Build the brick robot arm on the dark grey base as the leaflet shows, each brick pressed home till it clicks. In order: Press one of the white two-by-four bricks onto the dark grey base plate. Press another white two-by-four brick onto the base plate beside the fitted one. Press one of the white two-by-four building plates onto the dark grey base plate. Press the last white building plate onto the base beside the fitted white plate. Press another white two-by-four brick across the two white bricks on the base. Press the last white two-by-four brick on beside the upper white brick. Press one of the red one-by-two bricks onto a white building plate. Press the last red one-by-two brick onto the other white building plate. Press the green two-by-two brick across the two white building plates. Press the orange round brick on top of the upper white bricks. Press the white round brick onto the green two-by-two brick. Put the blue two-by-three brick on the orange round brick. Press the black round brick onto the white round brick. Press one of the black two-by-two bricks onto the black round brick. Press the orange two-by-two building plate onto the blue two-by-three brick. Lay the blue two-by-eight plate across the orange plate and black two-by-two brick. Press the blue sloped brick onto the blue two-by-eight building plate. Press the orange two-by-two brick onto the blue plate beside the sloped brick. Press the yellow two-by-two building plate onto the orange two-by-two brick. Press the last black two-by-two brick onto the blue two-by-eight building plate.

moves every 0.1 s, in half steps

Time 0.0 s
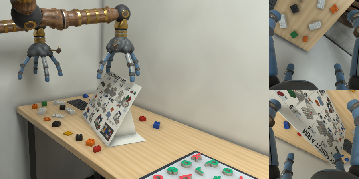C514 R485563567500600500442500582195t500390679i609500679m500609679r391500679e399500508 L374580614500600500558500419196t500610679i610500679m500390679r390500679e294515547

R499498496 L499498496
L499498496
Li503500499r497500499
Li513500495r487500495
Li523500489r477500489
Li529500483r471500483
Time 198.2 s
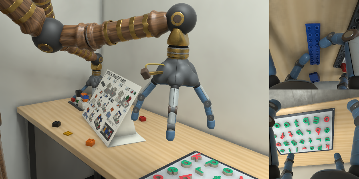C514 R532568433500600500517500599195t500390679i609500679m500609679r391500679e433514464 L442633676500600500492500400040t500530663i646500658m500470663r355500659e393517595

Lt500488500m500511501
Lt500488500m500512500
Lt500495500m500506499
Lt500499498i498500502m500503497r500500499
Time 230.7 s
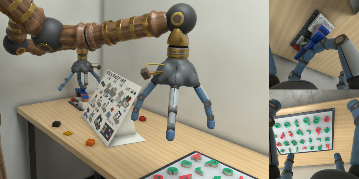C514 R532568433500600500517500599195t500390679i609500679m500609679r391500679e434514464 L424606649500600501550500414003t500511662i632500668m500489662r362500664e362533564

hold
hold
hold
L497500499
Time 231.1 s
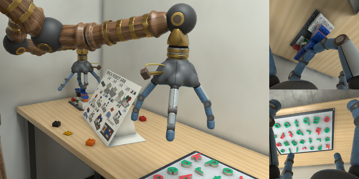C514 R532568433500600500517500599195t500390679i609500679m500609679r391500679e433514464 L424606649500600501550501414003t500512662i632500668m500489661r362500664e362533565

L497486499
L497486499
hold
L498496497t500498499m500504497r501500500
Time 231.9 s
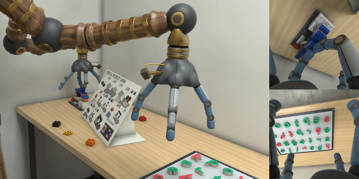C514 R532568433500600500517500599195t500390679i609500679m500609679r391500679e434514464 L424604649500600500550500414002t500511663i632500668m501489663r364500666e362532565

L498500497
L501500497
L500500500
L497506499
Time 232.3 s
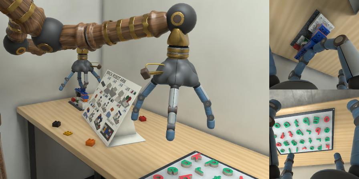C514 R532568433500600500517500599195t500390679i609500679m500609679r391500679e434514464 L425605649500600500550500414002t500511663i632500668m501489663r367500668e362532565

L496510498
L496512498
L496516498
hold
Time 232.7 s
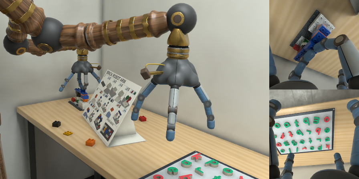C514 R532568432500600500517500599195t500390679i609500679m500609679r391500679e434514464 L424606649500600501550500414003t500512663i632500668m500489661r367500668e363533564

L497512499
hold
hold
L497500499t500499500m500502500
L496490498t500499500m500501500
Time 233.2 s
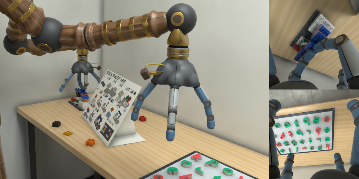C514 R532568433500600500517500599195t500390679i609500679m500609679r391500679e433514464 L424606649500600500550500414003t500512663i632500668m500489662r367500668e363533565

L496488498t500501500m500499500
Lm500498499
Lt500501499
Lt500501500i504500497m500499501r496500497
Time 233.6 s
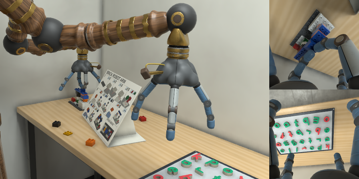C514 R532568433500600500517500599195t500390679i609500679m500609679r391500679e434514464 L424605649500600500550500414005t500513663i632500668m500488661r367500668e362533565

Lt500497500i514500490m500501502r487500490
Lt500495501m500503502
L497500499t500495500m500504500r492500493
L497500499t500496500m500505500
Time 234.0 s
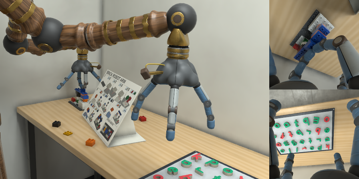C514 R532568433500600500517500599195t500390679i609500679m500609679r391500679e434514464 L424605649500600500550500414000t500508663i645500658m500490663r355500658e362532565

Lt500500499m500502498
L499504498t500500499i497500502m500502497r501500501
L499510498t500498499i496500503m500504497r501500501
L499514498i496500503r502500501
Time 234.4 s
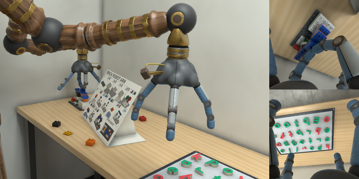C514 R532568433500600500517500599195t500390679i609500679m500609679r391500679e434514464 L424606649500600500550500414000t500507661i639500663m500490662r359500662e362532565

L499518498r502500501
L497518499i502500498r501500501
Lr506500504
L498516497i504500497r505500504
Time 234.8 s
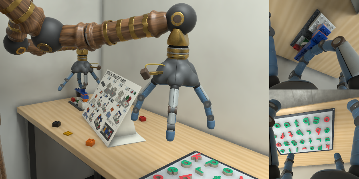C514 R531568433500600500517500599195t500390679i609500679m500609679r391500679e433514464 L424606649500600501550501414000t500505659i634500668m500489663r362500664e363532565

Lr503500502
L500514496t500499501i505500496m500508496r501500501
L500502496t500493496m500517488r502500501
L500492496t500490494i502500498m500522483
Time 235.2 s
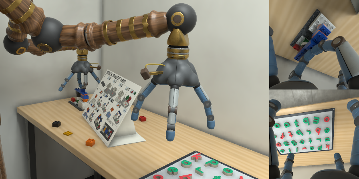C514 R532568433500600500517500599195t500390679i609500679m500609679r391500679e433514464 L424606649500600501550501414000t500505660i636500666m500490663r366500667e363532565

L498488497t500496496i505500496m500514488r498500499
L495486496t500507500i509500492m500499496r491500493
L495482496t500515502m500489500r489500491
L498474497t500505503i509500492m500497501r495500495
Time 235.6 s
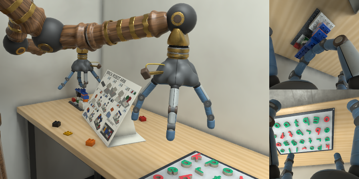C514 R532568433500600500517500599195t500390679i609500679m500609679r391500679e434514464 L424604649500600500550500414003t500512661i639500664m500489660r362500664e362532565

L499458498t500506503i509500492m500493503r491500492
L499442498t500507501m500492501
L496428498t500510500i505500496m500490500
L492424491
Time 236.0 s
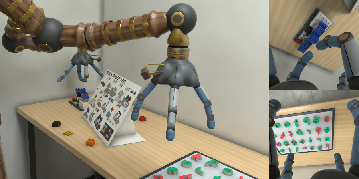C514 R532568433500600500517500599195t500390679i609500679m500609679r391500679e434514464 L424592649500600501550501414023t500522663i645500658m500479662r356500659e359530567

L480446463i501500499r497500497
L467472436e461502461
L462492411e428484452
L459504394e424484438
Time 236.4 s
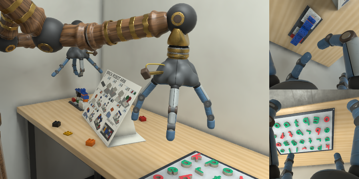C514 R532568433500600500517500599195t500390679i609500679m500609679r391500679e434514464 L419584637500600502550502414029t500524663i646500657m500476663r356500660e349528559

L461514386e443502420
L471520385496506500500e459510415
L481522386496526500500e456496426
L489524386496546500500e445476442
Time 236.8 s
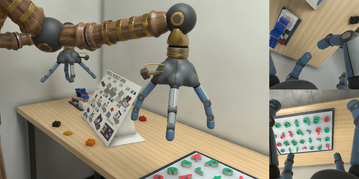C514 R532568433500600500517500599195t500390679i609500679m500609679r391500679e434514464 L413587612500600502542502409029t500524663i646500657m500476663r356500660e337528539

L493524393496560500500e442460465
L498524399496566500500e450464471
L504526400497568499500e459464482
L511526401497568499500e461462497
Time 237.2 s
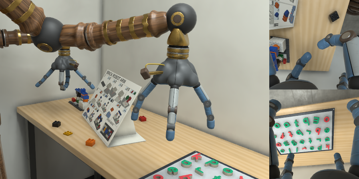C514 R531568433500600500517500599195t500390679i609500679m500609679r391500679e434514464 L413593589500600501495501400029t500525663i646500657m500476663r356500660e325520532

L516528398498564501500e476476495
L526532394498556501500e496500477
L535532394497534499500e508514474
L542532394497516499500
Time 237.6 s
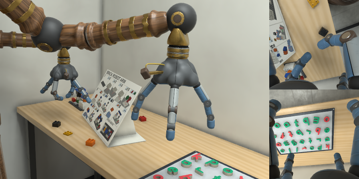C514 R532568433500600500517500599195t500390679i609500679m500609679r391500679e434514464 L419600566500600501456501410029t500525663i646500657m500476663r356500660e322518528

L548532400
L554532403
L559532407
L565532413
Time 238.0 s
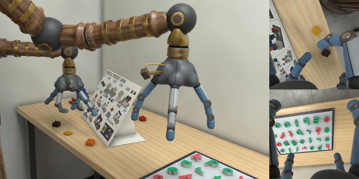C514 R532568433500600500517500599195t500390679i609500679m500609679r391500679e433514464 L431608545500600501454501411029t500525663i646500657m500476663r356500660e329526525

L571532416e560552499
L576532420e567554500
L577530427e574554496
L575528435
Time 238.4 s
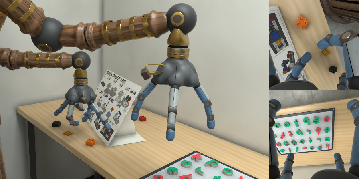C514 R532568433500600500517500599195t500390679i609500679m500609679r391500679e433514464 L448615527500600501454501411029t500525663i646500657m500476663r356500660e344538524

L560524453
L540518469
L519510484
L504502495
